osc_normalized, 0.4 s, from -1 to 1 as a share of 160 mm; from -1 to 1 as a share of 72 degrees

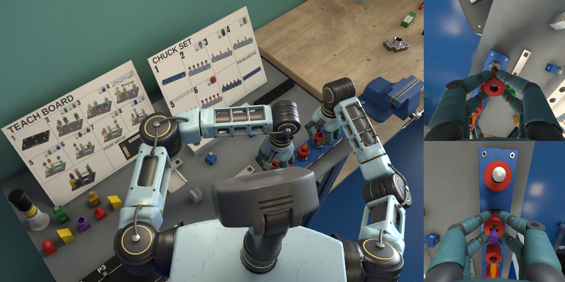R 573 -219 90, 1 1 -100, -67 -75 -1, 10, tips 19 -13 131, 19 14 130, -19 14 130, -19 -14 130. L 406 -59 157, -1 1 -100, 38 93 0, 6, tips 19 10 130, 19 -11 130, -19 -16 131, -19 16 131. Base. Camera -194 66 1119, 57 5 -82, 9 -100 0

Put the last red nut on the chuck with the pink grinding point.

[0.000, 0.000, 0.000, 0.000, 0.000, 0.000, 1.00, 0.000, 0.000, 0.000, 0.000, 0.000, 0.000, 0.000, 0.000, 0.000, 0.000, 0.000, 0.000, 0.003, 0.002, -0.008, 0.000, 0.000, 0.000, 1.00, 0.000, 0.010, 0.002, 0.000, -0.010, 0.005, 0.000, -0.011, 0.004, 0.000, 0.011, 0.006, 0.000, 0.000, 0.000]
